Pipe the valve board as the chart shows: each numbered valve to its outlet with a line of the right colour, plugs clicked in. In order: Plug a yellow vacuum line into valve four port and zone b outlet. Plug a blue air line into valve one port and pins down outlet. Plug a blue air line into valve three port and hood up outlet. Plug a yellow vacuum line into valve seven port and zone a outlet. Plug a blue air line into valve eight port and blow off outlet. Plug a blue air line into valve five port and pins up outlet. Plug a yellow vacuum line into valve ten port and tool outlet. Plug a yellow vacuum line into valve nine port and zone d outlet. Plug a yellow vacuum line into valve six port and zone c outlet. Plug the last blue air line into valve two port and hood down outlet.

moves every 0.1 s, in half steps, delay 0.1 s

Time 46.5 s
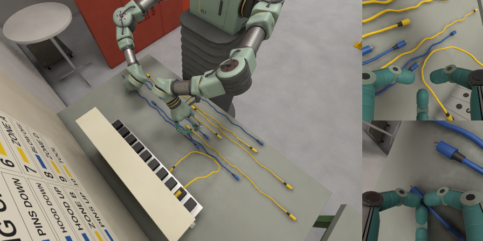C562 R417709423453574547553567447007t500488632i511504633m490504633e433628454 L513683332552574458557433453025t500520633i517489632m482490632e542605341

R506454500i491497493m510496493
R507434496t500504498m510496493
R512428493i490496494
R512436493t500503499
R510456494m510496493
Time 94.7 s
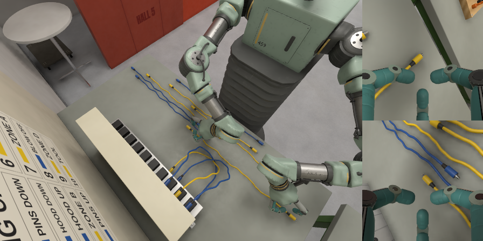C562 R514693340451574546554567449025t500479632i518510632m482510633e512616368 L601693252548574453553433448026t500521633i518489633m482489633e642631278

R498500506500510500500
hold
L501496502
hold
hold
R503500513501502496500t500494500i505503500m495503500
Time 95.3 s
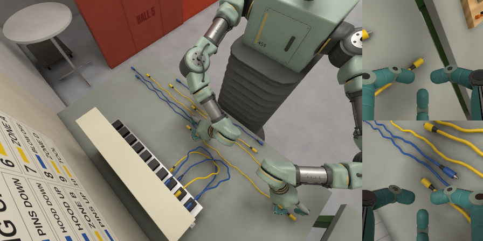C562 R514693341454574549551567446025t500479632i518510632m482510633e512617368 L602694252551574457557433452026t500521633i518489633m482489633e640629278

R507504529501506490500t500487502i513507503m488507503 L501498504500502500500
R513510551503512480500t500485508i519511513m481511513 L501500502500504500500
R517516567505516472500t500479514i516509512m484509512
R518524571508516471500i513507509m487507509 L501500502498504499500
R517532562507514473500t500491505 L501500504498504499500
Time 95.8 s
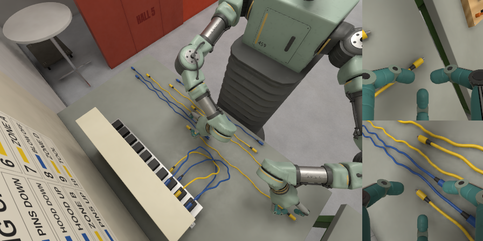C562 R516696348465577553554563444070t500457644i537522644m463521645e508617371 L603694251550575456556433451026t500521633i518489633m482489633e640630278

R507536537505510481500m497502501 L501502502
R495536511 L503502503500504500500
R479526486 L503502503500504500500
R466514472 L503500503500504500500
R461498467 L501500502500504500500
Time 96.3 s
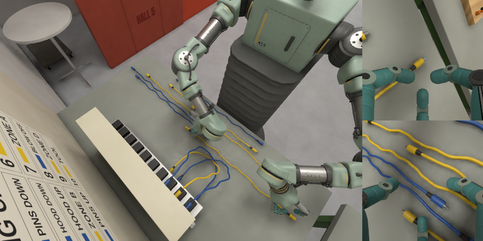C562 R516702353477579557557559443079t500452646i542524647m459524646e503623376 L603695251550574455555433450026t500521633i518489633m482489633e641631278

R461486467499498502500t500504500i496498500m503498500 L499500502500504500500
R473470468497488510500t500510493i490494491m510494490 L499500504500504500500
R485458469495478517500t500512490i489494490m510494489 L501500504500504500500
R495460464491466527500t500512488i489494488m510494489 L503500503500504500500
R500474461488460530500t500510492i490495493m509495494e527492478 L505500503500504500500
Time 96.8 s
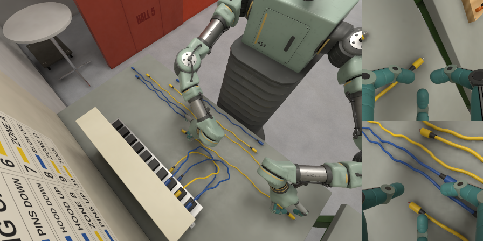C562 R510699345469578555558561446055t500464638i531518638m470517637e506622374 L603696251548574454553433448026t500521633i518489633m482489633e642632278

R500486463488462528500t500507496i491495496m509495497 L503500503500504500500
R499494473492472521500i492495499m506497499
R500496485495482511500t500503500m505497500 L499498504498502499500
R499498496t500504500i496498500m504498500
Rt500506500
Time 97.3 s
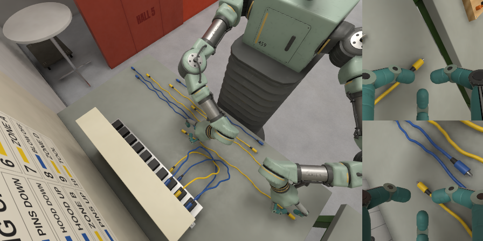C562 R510696339447574541559567454032t500473633i519511633m480511633e510620370 L603696251547574453552433447026t500521633i518489633m482489633e643632279

Rt500503499i498499498m502499498
Rt500506497i493496495m507496495
Rt500500499i499499499m502499499 L501496502
R497500503t500503499i496497498m505497498 L502500501
R492508506t500499502i504502503m497502503 L505508497
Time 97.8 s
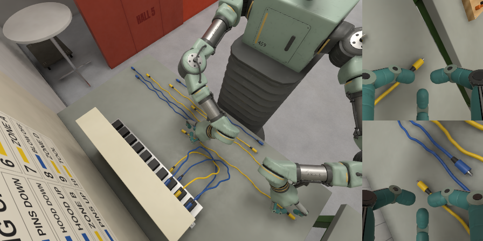C562 R510696338447574541559567455019t500480631i514508630m486508630e510620370 L603697251547574452552433447026t500521633i518489633m482489633e643632279

R481522509500498500500 L510522494
R470538513500496500500t500499501 L517538490
R467550514m498501501 L520550489500502500500
R472554513500496500500 L518554488
R480550511 L515550491
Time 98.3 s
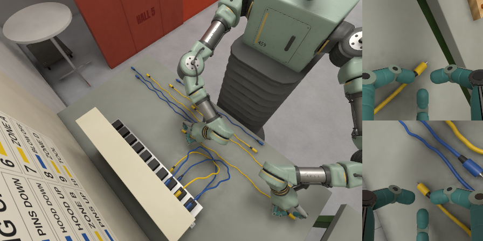C562 R505703340446574540560567456024t500479632i518510633m483510633e509625372 L606703249547574452552433447026t500521633i518489633m482489633e644636280

R489540510 L509542496
R494528507 L504528499499500502500
hold
R499508504i500501500
Rt500505500i496499500m504499500 Lt500495500i496500501m504500501
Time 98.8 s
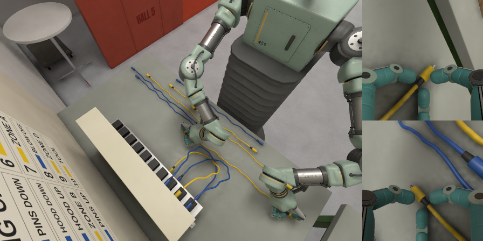C562 R503709341446575539560567456024t500479632i518509632m483509632e510632374 L607709248546574452552433447024t500521633i518492632m482492632e645639282

Rm505499500 Lt500494500
Rt500505500i496500500 Li495500501m505500501
Rt500504501i495500501m505500501 Lt500496500i495500500m505500500
Rt500504500m504500501 Lt500496500i494500500m505500500
Rt500504500i495500501m505500501 Lt500496500m505500500
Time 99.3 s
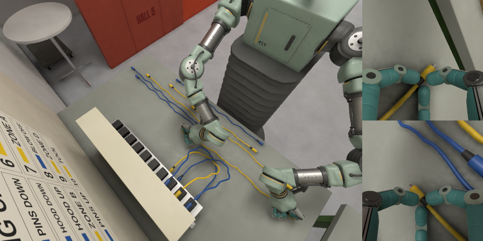C562 R503709340446575539561566456012t500486633i514505632m487505632e510632374 L607710248546575452552434447012t500514633i514496632m487495632e645640282

Rt500500499i495500500m505499500 Lt500501500i495500501m505500501
Ri495499500m505499500 Li499498500m505501500
Rt500502499i497500498m503500498 Lt500498499i497499498m502500498
Rt500504498i494499496m506499495 Lt500495497i494500496m505501496
R498500506t500505498i493499495m507499495 L503502503t500494497i493501496m505501495
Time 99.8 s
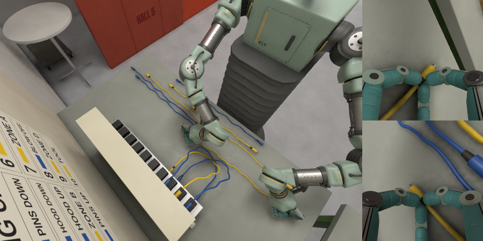C562 R503710340446575539560567456007t500487632i511503633m490503633e510632374 L607710248546575452552433447008t500514632i512496632m490496633e645640282

R501490504m508498494 L503492503i492502495m507502495
R501478502t500505498i492498494m509497494 L501478504m508502494
R504456501i491497493m510496493 L498456506i491503494m509503494
R507436498t500504498i490496493m510496493 L494434509t500497499i490504493m510504493
R511430499 L493428511t500497499i490503494
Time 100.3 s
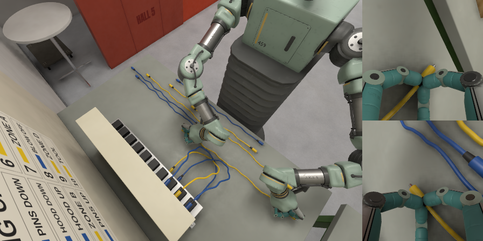C562 R503706340446574539560567456004t500492630i511504633m490503633e509630374 L607707248547574452552433447004t500509630i511496632m490496632e646639281

R511436499 L494434513
R508456500i489496493 L495456511t500497499
Rm511496493 L498474508m510504493
Li489504493
Lt500498500
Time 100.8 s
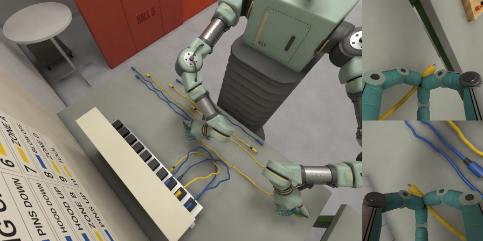C562 R505697339446574539560567456003t500493629i510504633m490503633e507621372 L606697249547574452552433447003t500507629i511496633m490496633e646633279

hold
hold
hold
hold
L499494504
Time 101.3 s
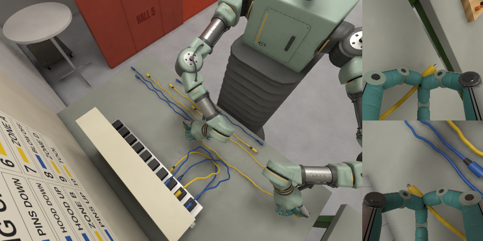C562 R505697339446574539560567456002t500493629i510504633m491503633e507621372 L606697249547574452552433447003t500507629i510496633m490496633e646633279

hold
hold
L498496506
hold
L499496504
hold
